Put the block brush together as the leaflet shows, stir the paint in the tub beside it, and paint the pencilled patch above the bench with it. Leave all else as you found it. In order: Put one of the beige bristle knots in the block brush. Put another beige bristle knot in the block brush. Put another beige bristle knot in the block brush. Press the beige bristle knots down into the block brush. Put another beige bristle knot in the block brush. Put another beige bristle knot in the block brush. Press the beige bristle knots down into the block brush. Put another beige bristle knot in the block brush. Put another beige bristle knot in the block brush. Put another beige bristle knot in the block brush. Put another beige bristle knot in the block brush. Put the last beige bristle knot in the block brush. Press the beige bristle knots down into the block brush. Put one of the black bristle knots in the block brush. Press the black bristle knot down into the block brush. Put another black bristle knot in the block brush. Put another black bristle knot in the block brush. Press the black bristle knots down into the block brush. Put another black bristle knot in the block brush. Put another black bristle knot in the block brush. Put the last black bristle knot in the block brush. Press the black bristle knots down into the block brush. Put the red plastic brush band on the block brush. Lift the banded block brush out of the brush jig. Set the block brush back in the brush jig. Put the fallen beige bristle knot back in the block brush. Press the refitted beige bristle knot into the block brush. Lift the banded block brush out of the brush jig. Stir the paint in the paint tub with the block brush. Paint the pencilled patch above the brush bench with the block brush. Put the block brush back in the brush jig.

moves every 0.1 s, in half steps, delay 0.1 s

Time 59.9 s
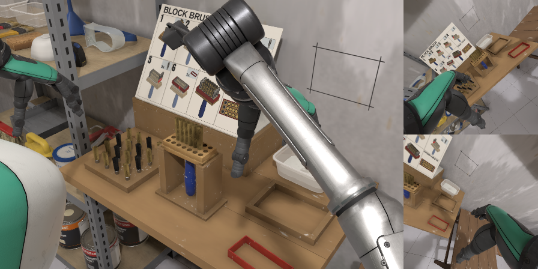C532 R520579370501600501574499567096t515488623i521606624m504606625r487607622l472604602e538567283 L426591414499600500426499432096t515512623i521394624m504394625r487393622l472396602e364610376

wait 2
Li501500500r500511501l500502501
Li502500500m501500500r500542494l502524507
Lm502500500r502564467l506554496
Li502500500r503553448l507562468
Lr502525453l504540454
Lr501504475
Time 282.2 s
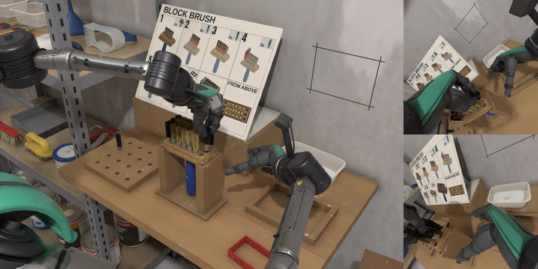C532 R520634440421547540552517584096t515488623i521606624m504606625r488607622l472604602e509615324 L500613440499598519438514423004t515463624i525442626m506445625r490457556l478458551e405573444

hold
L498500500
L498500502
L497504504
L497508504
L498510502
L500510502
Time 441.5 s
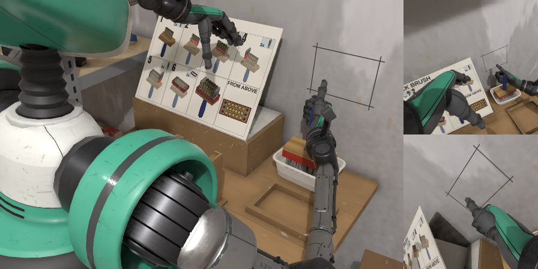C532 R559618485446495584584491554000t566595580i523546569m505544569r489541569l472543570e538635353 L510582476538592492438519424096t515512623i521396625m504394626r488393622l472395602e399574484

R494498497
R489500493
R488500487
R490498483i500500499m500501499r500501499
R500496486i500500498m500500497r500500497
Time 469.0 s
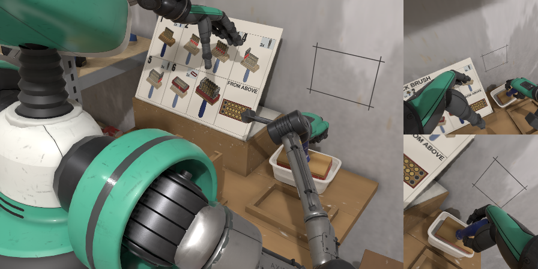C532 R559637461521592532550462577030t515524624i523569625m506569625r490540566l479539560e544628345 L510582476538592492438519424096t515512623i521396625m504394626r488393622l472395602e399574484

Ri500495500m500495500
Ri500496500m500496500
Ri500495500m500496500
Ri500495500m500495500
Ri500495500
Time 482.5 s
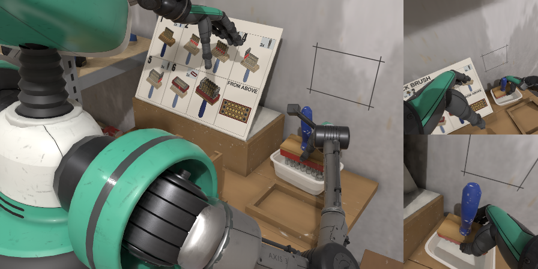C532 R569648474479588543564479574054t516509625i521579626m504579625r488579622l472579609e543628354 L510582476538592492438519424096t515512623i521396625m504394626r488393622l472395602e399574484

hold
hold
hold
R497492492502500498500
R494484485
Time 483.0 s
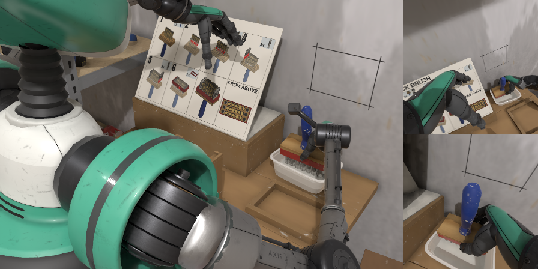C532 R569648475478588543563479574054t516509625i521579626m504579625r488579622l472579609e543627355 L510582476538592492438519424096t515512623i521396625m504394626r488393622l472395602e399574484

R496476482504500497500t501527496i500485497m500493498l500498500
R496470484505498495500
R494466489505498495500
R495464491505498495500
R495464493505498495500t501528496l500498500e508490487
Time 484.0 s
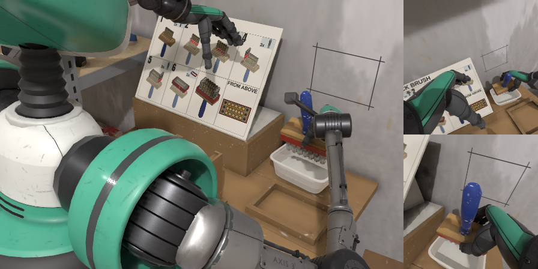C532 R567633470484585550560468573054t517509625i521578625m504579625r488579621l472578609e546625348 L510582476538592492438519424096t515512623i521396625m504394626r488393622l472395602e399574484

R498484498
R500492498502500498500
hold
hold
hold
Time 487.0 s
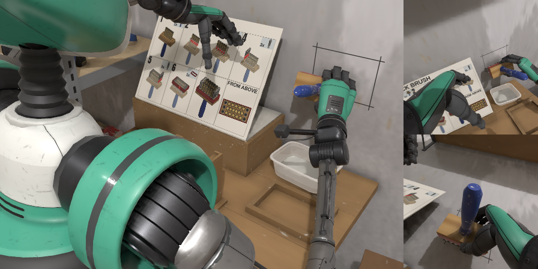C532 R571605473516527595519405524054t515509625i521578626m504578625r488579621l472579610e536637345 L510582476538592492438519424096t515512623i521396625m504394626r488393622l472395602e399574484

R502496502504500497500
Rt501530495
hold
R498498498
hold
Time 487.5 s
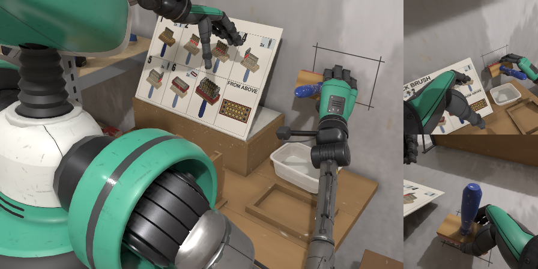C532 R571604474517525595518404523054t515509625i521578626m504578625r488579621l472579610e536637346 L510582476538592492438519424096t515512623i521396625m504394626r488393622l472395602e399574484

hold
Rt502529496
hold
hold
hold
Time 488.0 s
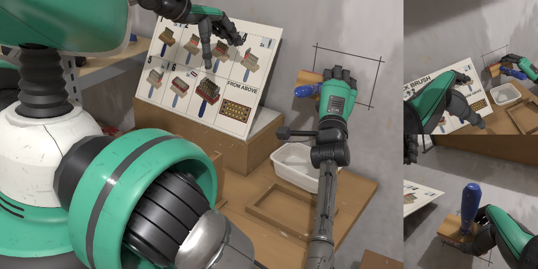C532 R571604474517526595518404523054t516509625i521578626m504578625r488579621l472579610e536638346 L510582476538592492438519424096t515512623i521396625m504394626r488393622l472395602e399574484

hold
hold
hold
hold
hold
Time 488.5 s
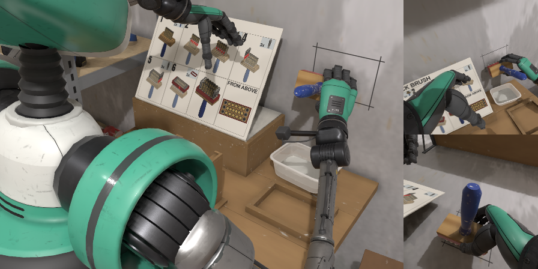C532 R571604474517526595518404523054t516509625i521578626m504578625r488579621l472579610e536638346 L510582476538592492438519424096t515512623i521396625m504394626r488393622l472395602e399574484

hold
hold
hold
hold
hold
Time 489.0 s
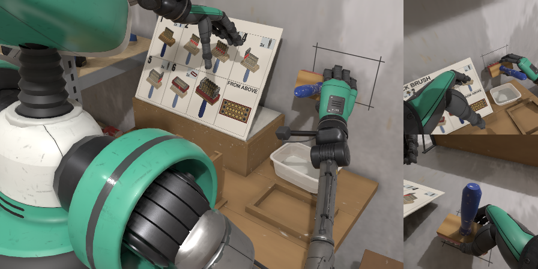C532 R571604474517526595518404523054t516509625i521578626m504578625r488579621l472579610e536638346 L510582476538592492438519424096t515512623i521396625m504394626r488393622l472395602e399574484

hold
R502498502
R503498504
R503498504
R503498504
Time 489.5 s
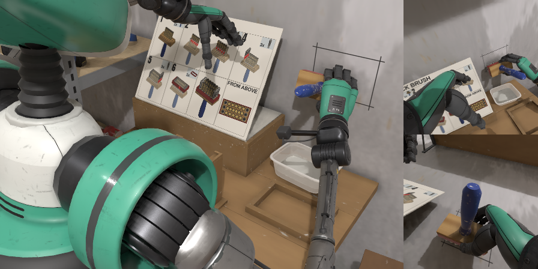C532 R572605474517526595518404523054t516509625i521578626m504578625r488579621l472579610e536637346 L510582476538592492438519424096t515512623i521396625m504394626r488393622l472395602e399574484

hold
hold
hold
R500496500
R500496502
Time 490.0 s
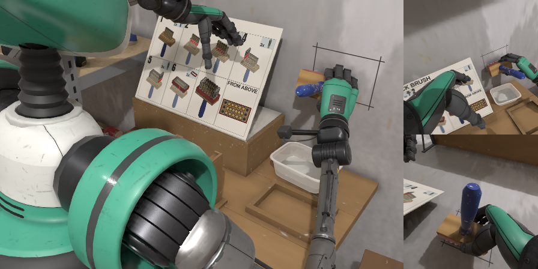C532 R572604475517525595518404523054t516509625i521578626m504578625r488579621l472579610e536637347 L510582476538592492438519424096t515512623i521396625m504394626r488393622l472395602e399574484

R500498502
hold
Rt502529495
hold
hold
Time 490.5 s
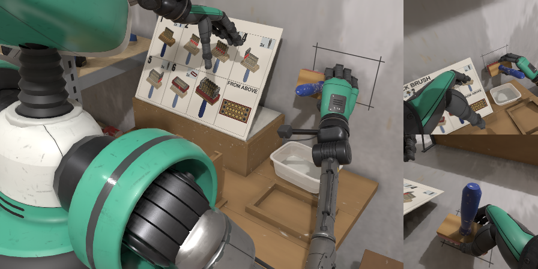C532 R572604475517526595518404523054t516509625i521578626m504578625r488579621l472579610e536637347 L510582476538592492438519424096t515512623i521396625m504394626r488393622l472395602e399574484

R502498500
R504498501
R502498502
hold
hold
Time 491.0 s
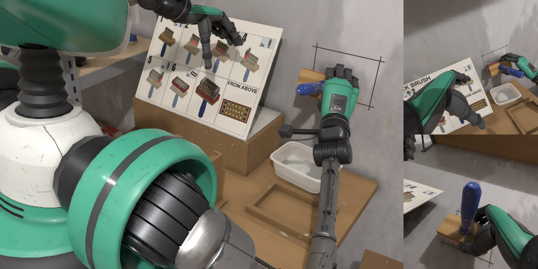C532 R573604475517526595518404523054t517509625i521578626m504578625r488578621l472579610e537636347 L510582476538592492438519424096t515512623i521396625m504394626r488393622l472395602e399574484

R500492502t500528496i499486497m500494499
R502484502
R500478500
R500472500
R500470500
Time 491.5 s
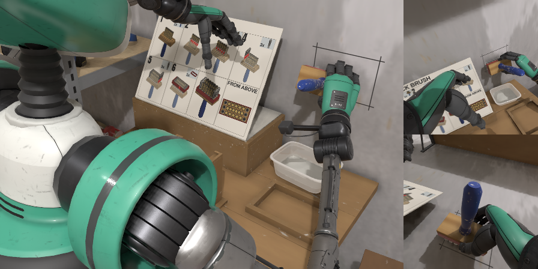C532 R573601475517526595518404523054t518509625i520578625m504578625r488578621l472579610e538635347 L510582476538592492438519424096t515512623i521396625m504394626r488393622l472395602e399574484

R500470498
R500470500
R500468500
R500470500t498529496i500485498
R502474500
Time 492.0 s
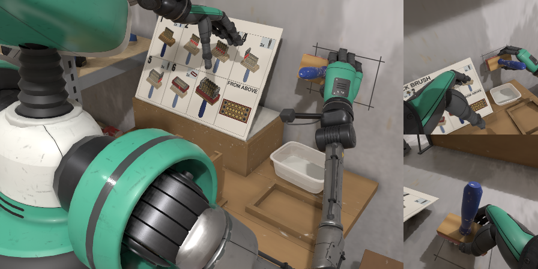C532 R573593475517526595518404523054t518509625i520578625m504578625r488578621l472579610e540633348 L510582476538592492438519424096t515512623i521396625m504394626r488393622l472395602e399574484

R500480502
R500480502
R500488502
Rt499531495r500497500
R500496500i500485497
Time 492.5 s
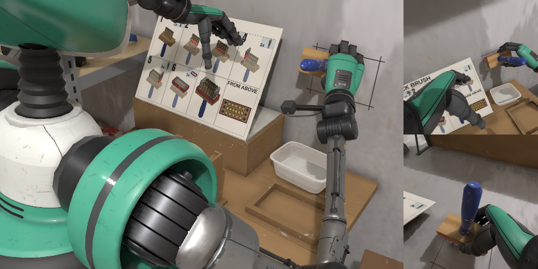C532 R573590475516526595518404523054t517508625i520578625m504578625r488578621l472579610e541631349 L510582476538592492438519424096t515512623i521396625m504394626r488393622l472395602e399574484

hold
Rt498531495
Rt498530495
hold
R504496497
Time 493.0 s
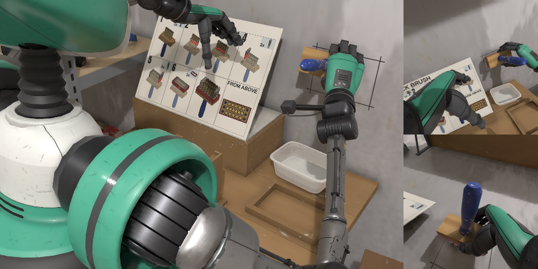C532 R573590475517526595518404523054t517508625i520578625m504578625r488578621l472579610e541631349 L510582476538592492438519424096t515512623i521396625m504394626r488393622l472395602e399574484

R509494493
R515494490
R517496488
R518498485
R520500485
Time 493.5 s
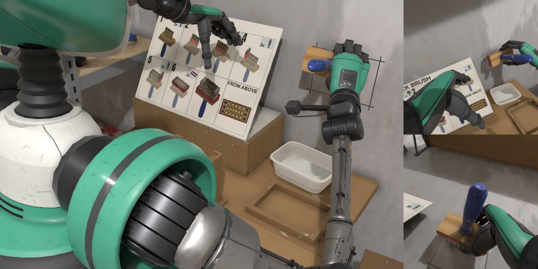C532 R575589473517526595518404523054t516508625i520578625m504578625r488578622l472579610e543630347 L510582476538592492438519424096t515512623i521396625m504394626r488393622l472395602e399574484

R519500487
R519500487
R517500490
R515502490
R511508494
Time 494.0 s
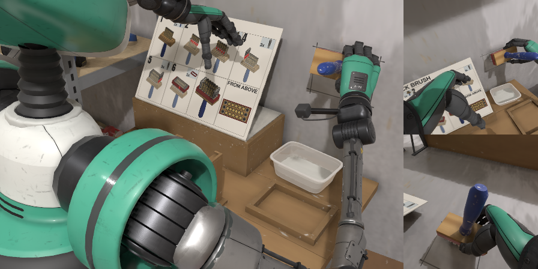C532 R580589469517526595518404523054t515509625i520578625m504578625r488578622l472579610e545627342 L510582476538592492438519424096t515512623i521396625m504394626r488393622l472395602e399574484

R504514499
R500518502
R498520502
R498522500
R498524500
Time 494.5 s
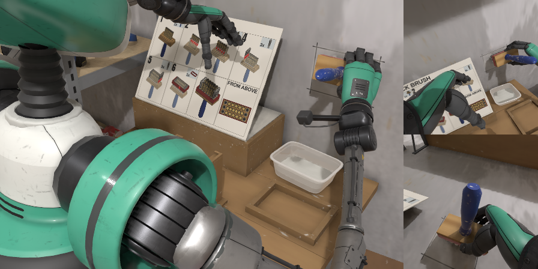C532 R580593469517525595518404522054t515509625i520578625m504578625r488578622l472579610e544628342 L510582476538592492438519424096t515512623i521396625m504394626r488393622l472395602e399574484

R500524502
R500524502
R502524500
R502524502
R500522502
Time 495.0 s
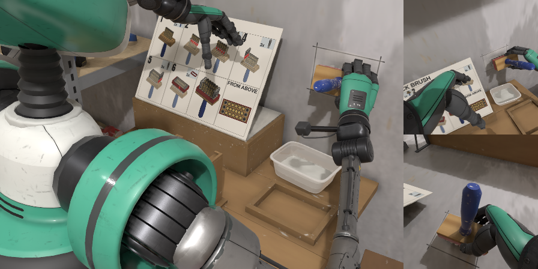C532 R580600469517525595518404522054t515509625i520578625m504578625r488578622l472579610e542631342 L510582476538592492438519424096t515512623i521396625m504394626r488393622l472395602e399574484

R500522502
R500518502
R500514502
R500508502t501530496i500486498
R500504502
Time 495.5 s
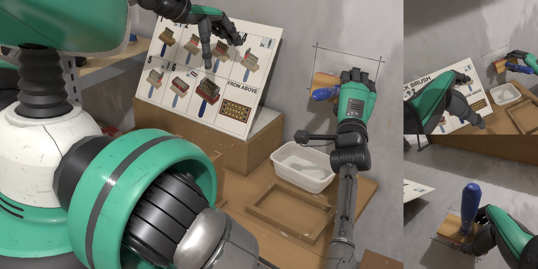C532 R580604469517525595517404522054t515509625i520578625m504578625r488578622l472579610e541632342 L510582476538592492438519424096t515512623i521396625m504394626r488393622l472395602e399574484

hold
hold
hold
R497500506t502533494i500484497m500493498
R493500509
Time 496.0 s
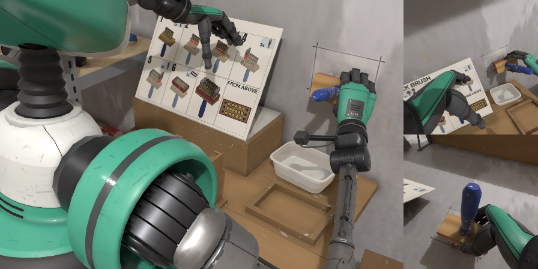C532 R580605469517525595517404522054t515509625i521578625m504578625r488578622l472579610e540633342 L510582475538592492438519424096t515512623i521396625m504394626r488393622l472395602e399574484

R487498512
R486498514
R482498516t501531495
R480498517
R480498517
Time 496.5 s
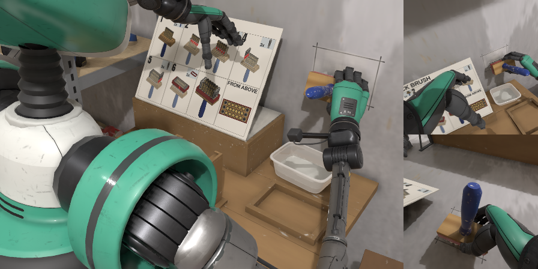C532 R577605472517526595518404523054t516509625i521578625m504578625r488578622l472579610e539634344 L510582475538592492438519424096t515512623i521396625m504394626r488393622l472395602e399574484

R482498515
R483498512
R487498512t501530495i500485497m500494499
hold
hold
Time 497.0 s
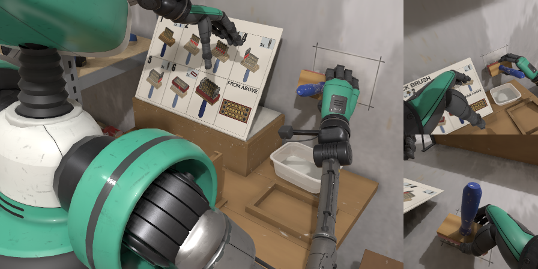C532 R573605475517526595518404523054t516509625i521578625m504578625r488578622l472579610e537636347 L510582476538592492438519424096t515512623i521396625m504394626r488393622l472395602e399574484

R498498502
hold
R498498500
R491496493
R486496484500500500500
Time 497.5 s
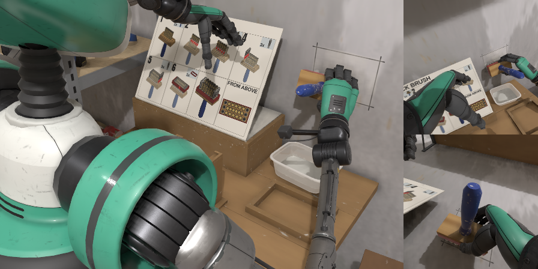C532 R572605475517526595518404523054t516509625i521578625m504578625r488578622l472579610e536637347 L510582476538592492438519424096t515512623i521396625m504394626r488393622l472395602e399574484

R483500480495500505500
R483502480487500510500
R484502482484500514500
R484506484480500517500
R486510484478500517500
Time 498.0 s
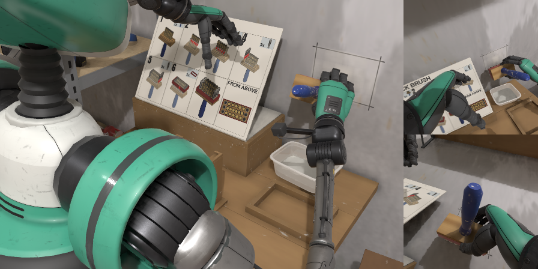C532 R568607470514538591527410534054t516509625i521578625m504578625r488578622l472579610e536637341 L510582476538592492438519424096t515512623i521396625m504394626r488393622l472395602e399574484

R488514485476500519500
R490520487474500520500e524474481
R491522491474500520500
R494524497475500521500
R496528501473500522500
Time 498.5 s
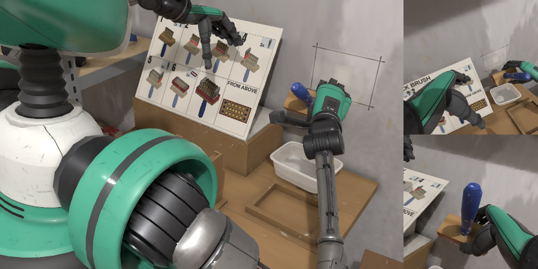C532 R565613467505560580542426552054t516509625i521578625m504578625r488578622l472579610e541631337 L510582476538592492438519424096t515512623i521396625m504394626r488393622l472395602e399574484

R500530500472500520500
R502532502472500520500
R505532505475500521500
R507532509476500519500
R506534511478500517500
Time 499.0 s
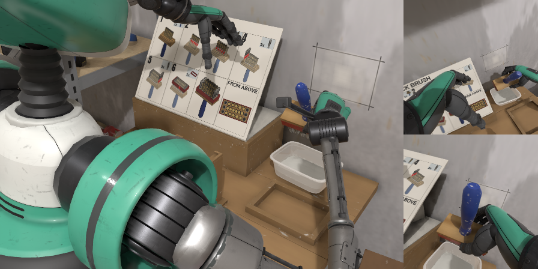C532 R565622468493575565553448566054t516509625i521578625m504578625r488578622l472579610e545627340 L510582476538592492438519424096t515512623i521396625m504394626r488393622l472395602e399574484

R506532511478500517500
R507530509480502515500
R509524509483502512500
R505514505491500507500
hold
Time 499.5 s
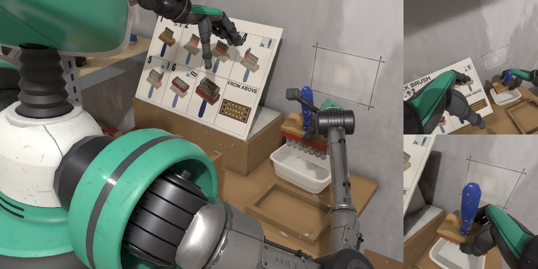C532 R567630470482584551560468574054t516509625i521578625m504578625r488578622l472579610e547624347 L510582476538592492438519424096t515512623i521396625m504394626r488393622l472395602e399574484

R500498498
hold
hold
hold
R497504494496502503500
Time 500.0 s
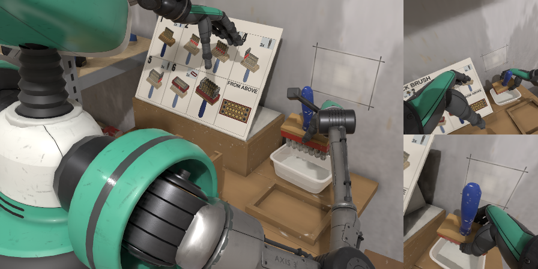C532 R567631470482584551559468574054t516509625i521578625m504578625r488578622l472579610e547624348 L510582476538592492438519424096t515512623i521396625m504394626r488393622l472395602e399574484

R497512492495504505500
R497518492493504507500
R497524496493504507500
R500528500491504507500
R502530502491504507500
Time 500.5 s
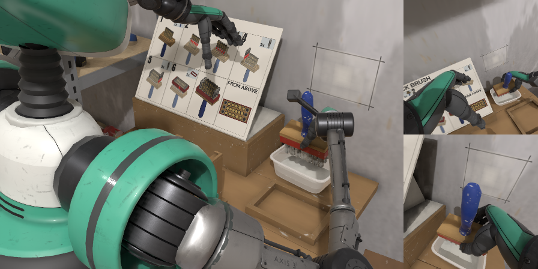C532 R566636469479586547563475573054t516509625i521578625m504578625r488578622l472579610e546625348 L510582476538592492438519424096t515512623i521396625m504394626r488393622l472395602e399574484

R504530503491504509500
R504532503489504509500
R504530503491504507500
R503528504491504507500
R503526504493504507500
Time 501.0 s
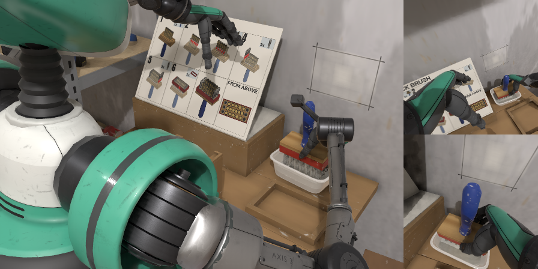C532 R567645470474588540567487573054t516509625i521578625m504578625r488578622l472579610e545625352 L510582476538592492438519424096t515512623i521396625m504394626r488393622l472395602e399574484

R504520503495504505500
R504510501496502503500
R502502500
hold
hold
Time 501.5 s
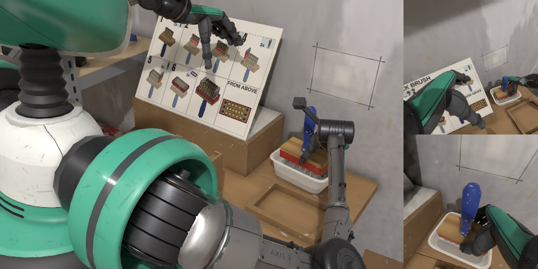C532 R568649470472589537569492572054t516509625i521578625m504578625r488578622l472579610e545626354 L510582476538592492438519424096t515512623i521396625m504394626r488393622l472395602e399574484

hold
Rt501529496i500485498r501496499
hold
hold
hold
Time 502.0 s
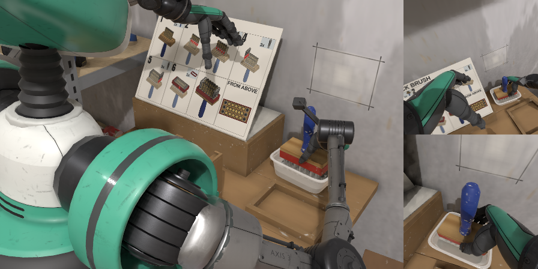C532 R568649470472589537569492572054t516509625i521578626m504579625r488579621l472579610e545626354 L510582476538592492438519424096t515512623i521396625m504394626r488393622l472395602e399574484

R497484496502498498500
R495472495505498495500e509490489
R495460495507496495500
R497458494507494495500
R497456496509494493500
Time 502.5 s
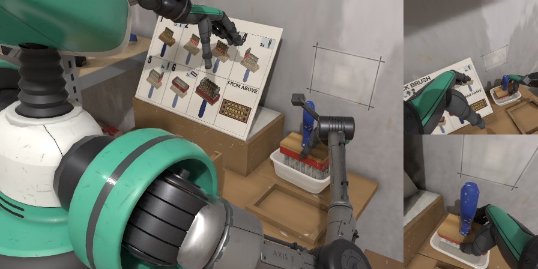C532 R567642469474588540567487573054t516509625i521578626m504579625r488579621l472579610e546624352 L510582476538592492438519424096t515512623i521396625m504394626r488393622l472395602e399574484

R497456496509494493500
R497458496507494493500
R498462498507496493500
R498468500507496495500
R498472500507496495500
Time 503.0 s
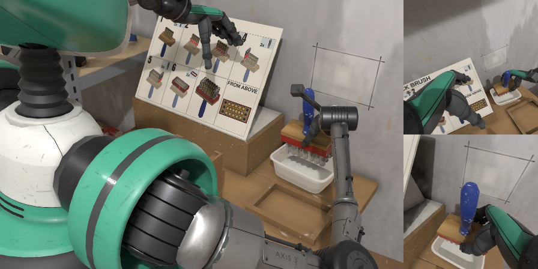C532 R567633469478587544563478575054t516509625i521578626m504579625r488579621l472579610e547623350 L510582476538592492438519424096t515512623i521396625m504394626r488393622l472395602e399574484

R500482500
hold
hold
hold
hold
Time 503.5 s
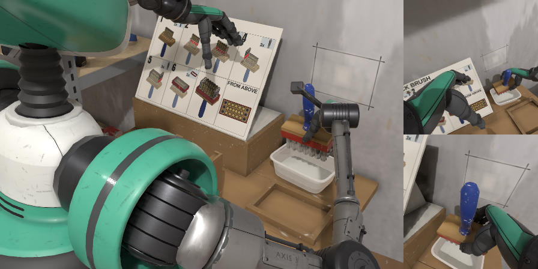C532 R567630469479586546561475575054t516509625i521578626m504579625r488579621l472579610e548622350 L510582476538592492438519424096t515512623i521396625m504394626r488393622l472395602e399574484

R500496500
R497488496507500495500
R495478493513500490500
R492470489517500488500
R491466489518500485500
